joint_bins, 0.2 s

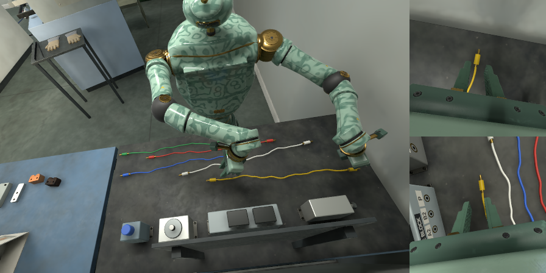R joints 106 -3 -106 67 135 -123 21, 529 -30 113, 5 -41 -91, -100 -1 -5, 26. L joints 74 51 -59 82 96 -140 -21, 553 478 100, 2 52 -85, 100 -6 -2, 26. Torso joints 297. Base. Camera 827 -44 809, -56 -5 -83, 9 99 -12

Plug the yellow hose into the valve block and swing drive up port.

124 117 116 111 143 116 135 60 121 126 129 125 115 140 120 61 128 128 128 128
